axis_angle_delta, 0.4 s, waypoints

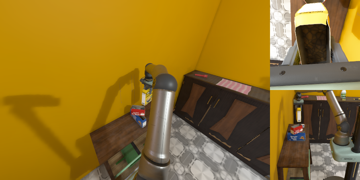R 484 -405 1068, 0 0 -100, 98 19 0, 47. Base. Camera 4 97 1536, 67 -50 -55, -60 -80 0

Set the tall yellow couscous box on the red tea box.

position: 1.7 8.1 -1.0; rotation: 0.08 -0.05 1.00 4.0; gripper: 3.9
base: 0.0 0.1 0.0
